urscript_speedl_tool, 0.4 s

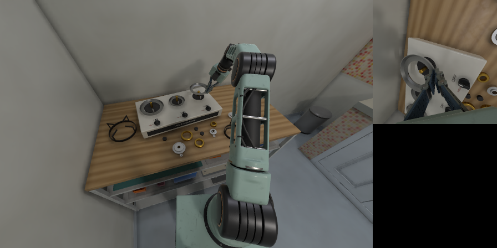R 149 495 742, -29 93 23, 73 37 -57, 3. Camera 1513, 0 75 66, 100 0 0

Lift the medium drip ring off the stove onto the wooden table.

speedl(in_tool([0.000, -0.001, -0.005, 0.00, 0.00, 0.00]), a=5)
rq_move(254)
